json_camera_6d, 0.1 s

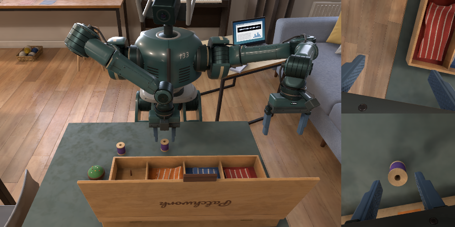R -23 94 984, -1 79 62, 100 0 2, 52. L 355 54 812, 0 88 47, -100 1 -1, 100. Base. Camera 746, 0 -79 -62
{"right": {"position": [-0.023, 0.094, 0.984], "rotation": [-0.015, -0.617, 0.787, 1.000, -0.004, 0.016], "gripper": 0.052}, "left": {"position": [0.355, 0.054, 0.812], "rotation": [0.018, 0.472, -0.882, -1.000, 0.011, -0.015], "gripper": 0.100}, "base": [0.000, 0.000, 0.000]}

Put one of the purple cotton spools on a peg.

{"right": {"position": [-0.024, 0.114, 0.998], "rotation": [-0.014, -0.617, 0.787, 1.000, -0.007, 0.013], "gripper": 0.048}, "left": {"position": [0.355, 0.054, 0.812], "rotation": [0.018, 0.472, -0.881, -1.000, 0.011, -0.015], "gripper": 0.100}, "base": [0.000, 0.000, 0.000]}
